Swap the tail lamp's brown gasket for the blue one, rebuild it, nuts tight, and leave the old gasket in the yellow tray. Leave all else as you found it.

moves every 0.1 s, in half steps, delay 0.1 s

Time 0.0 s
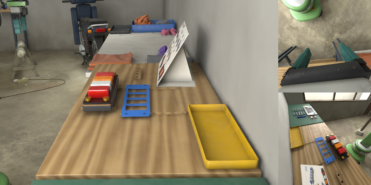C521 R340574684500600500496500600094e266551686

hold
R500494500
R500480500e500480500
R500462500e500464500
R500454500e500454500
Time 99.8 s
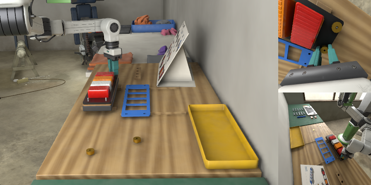C521 R466621633500600501426500567025e393557596

R500500500498378500500
R500500500498378500500e501514496
R500500500499378498500
R500500500499378498500e499514496
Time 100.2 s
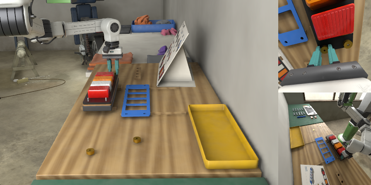C521 R466621633500600500401500485025e393559595

R500500500500378500500
R500500500500378500500
R500500500500378498500e499516496
R500500500500386500514
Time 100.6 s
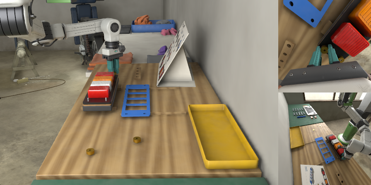C521 R466621633500600500450500413025e393563594

R500500500500428500507
R500500500500472498500
hold
hold
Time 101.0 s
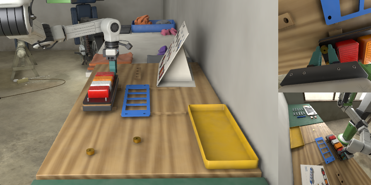C521 R466621633500600500492500400025e394564594

hold
hold
hold
R500500500500508500500
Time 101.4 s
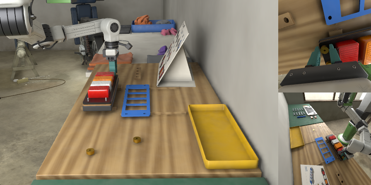C521 R466621633500600500491500400032e393564593

R500500500500550500500e499488504
R500500500500594500500
R498498500500616500500
R500498500500622500500e497480505
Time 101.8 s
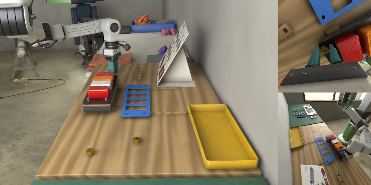C521 R466621633500600500439500421032e393562594

R500498500502622500500
R500498500502622500500
R500500498500622500500e499486504
R500500500500622500500
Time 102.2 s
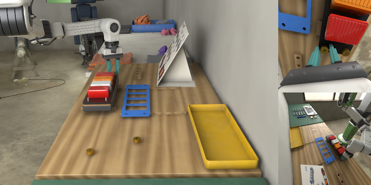C521 R466621633500600500401500487032e393558595

R500500500500622500500
R500500500500622500500e501484504
R500498500500622500500
R500498500502622500500
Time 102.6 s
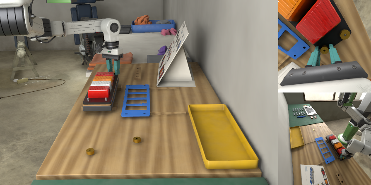C521 R466621633500600500427500569032e393555596

R500500498502622500500e498490501
R500498500500622500500
R500498500500620500500
R500500500500620500500e498490501
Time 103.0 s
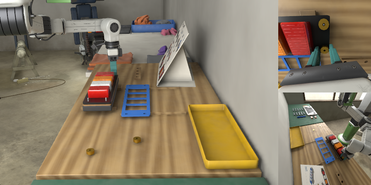C521 R466620633500600500508500600032e393554596

R498500500500622500500
R500498500500622500500e498488501
R500500498500622498500
R500498500500622498500e498490501
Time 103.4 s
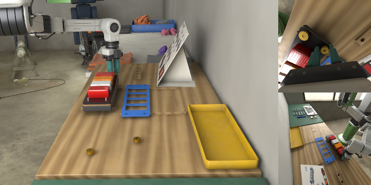C521 R466621633500600500582500557032e393552597

R498500500502622500500
R500500500502622500500
R500500500500622500500e501490502
R500498500500614500468
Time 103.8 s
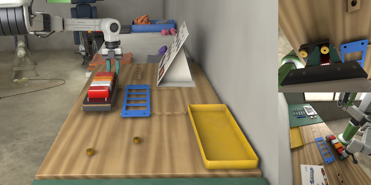C521 R466621633500600500596500472032e393550597

R500498500500572500500
hold
R500500500500504500500
hold
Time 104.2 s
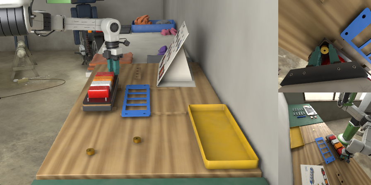C521 R466621633500600500575500434025e393550597

hold
hold
hold
R500500500500450500500
R500500500500400500500e499506498
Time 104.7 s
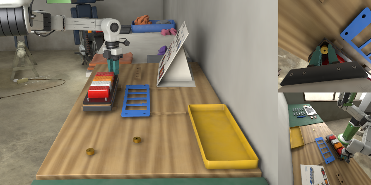C521 R466621633500600500583500445024e393550597

R500500500500380500500
R500500500500380500500e500502500
R500500500500378500500
R500500500500378500500
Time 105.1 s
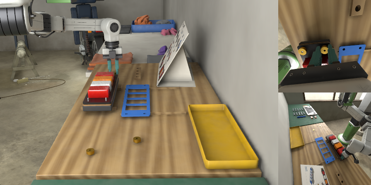C521 R466621633500600500592500540024e393551597

R500500500500378500500e499508498
R500500500498378500500
R500500500498378500500e499506498
R500500500500378500500
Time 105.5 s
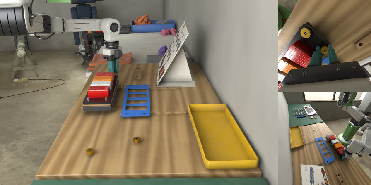C521 R466621633500600500527500596024e393553597

R500500500500378500500
R500500500500378500500e500508498
R500500500500378500500
R500500500498378500500
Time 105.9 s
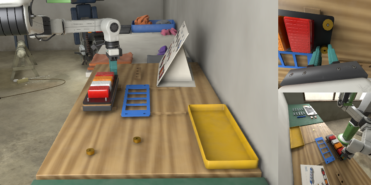C521 R466620633500600500452500588024e393555596

R500500500498378500500e500510498
R500500500500378500500
R500500500500378500500
R500500500498378500500e499512496
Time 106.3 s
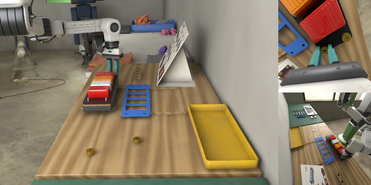C521 R466620633500600500400500507024e393558595

R500500500500378500500
R500500500500378500500
R500500500500378500500e499512496
R500500500500378500500
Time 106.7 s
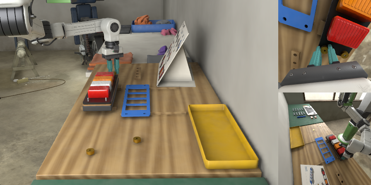C521 R466620633500600500425500434024e393560595

R500500500500378500500
R500500500500386500500e499516494
R498496500500428500500
R498492500
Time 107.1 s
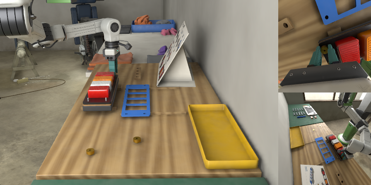C521 R466620633500600500491500400024e394563594

R500494500500496500500
hold
R500498500
hold
hold
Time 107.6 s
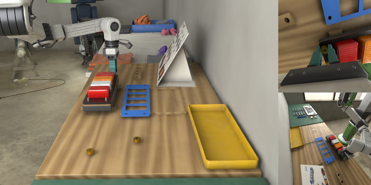C521 R466619633500600500491500400024e394563594

R500490500
R500478500500508500500
R500460500500548500500
R500448502500592500500e495460511
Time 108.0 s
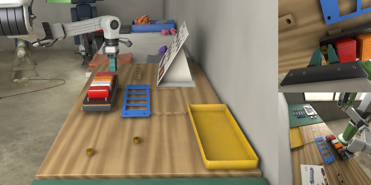C521 R466615633500600500477500403024e393561595

R500444516500612500500e501450513
R500452533500614500500e511448513
R501470548500610500500e520452511
R499488557500604500500e525466506
